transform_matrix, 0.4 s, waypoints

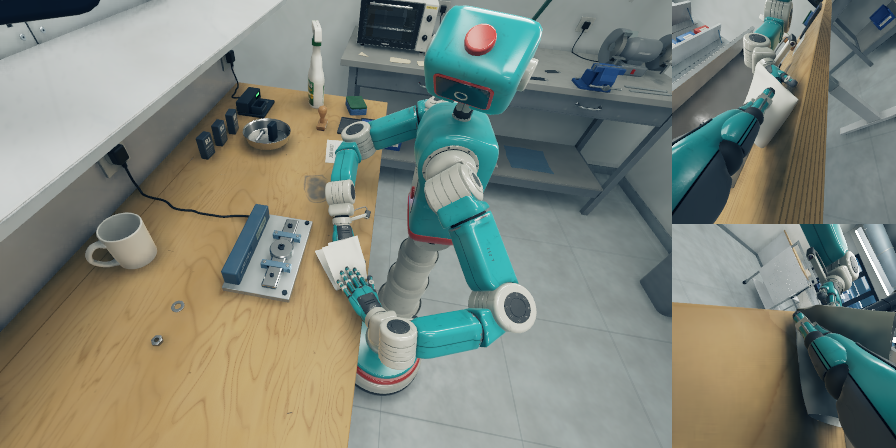R 212 188 956, -2 27 -96, -34 90 26, 19, tips 37 68 49, 18 94 65, 3 101 68, -12 96 64, -27 81 56. L 169 294 975, 22 -35 -91, -49 77 -41, 19, tips 37 -69 49, 17 -94 64, 3 -102 67, -12 -97 63, -26 -81 56. Camera 201 623 1550, 7 -68 -73, -98 -17 6
right matrix: -0.939 -0.343 -0.018 0.212 -0.335 0.902 0.272 0.188 -0.077 0.261 -0.962 0.956; gripper: 0.019; thumb: 0.037 0.068 0.049; index: 0.018 0.094 0.065; middle: 0.003 0.101 0.068; ring: -0.012 0.096 0.064; little: -0.027 0.081 0.056
left matrix: -0.847 -0.485 0.217 0.169 -0.532 0.773 -0.346 0.294 0.000 -0.409 -0.913 0.975; gripper: 0.019; thumb: 0.037 -0.069 0.049; index: 0.017 -0.094 0.064; middle: 0.003 -0.102 0.067; ring: -0.012 -0.097 0.063; little: -0.026 -0.081 0.056

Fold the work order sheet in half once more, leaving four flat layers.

right matrix: -0.940 -0.342 -0.018 0.229 -0.335 0.908 0.251 0.150 -0.070 0.242 -0.968 0.956; gripper: 0.014; thumb: 0.037 0.069 0.050; middle: 0.003 0.092 0.075; ring: -0.012 0.095 0.065
left matrix: -0.847 -0.485 0.218 0.169 -0.532 0.773 -0.346 0.294 -0.001 -0.409 -0.912 0.975; thumb: 0.036 -0.069 0.049; index: 0.018 -0.094 0.065; middle: 0.003 -0.101 0.067
